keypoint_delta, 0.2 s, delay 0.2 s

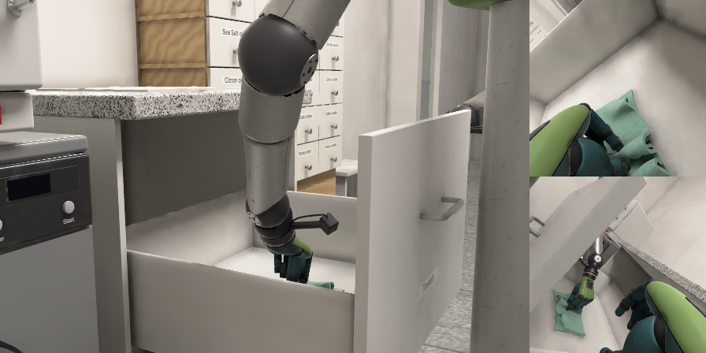R 305 196 1218, -52 81 -27, -65 -58 -49, 29, tips 15 16 124, 15 77 125, 6 43 74, -10 40 66, -21 39 60. L 60 402 1010, 0 100 0, -40 0 -91, 0, tips 15 -34 124, 16 -52 126, 6 -43 68, -10 -40 60, -21 -40 54. Camera 923, 0 17 99, 100 0 0

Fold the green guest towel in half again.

R500500500503503502497497498t500499500i500500500m500500500r500500500l500500500 L500468498500501500500501500t506459478i509540474m500499496r499499497l500499497
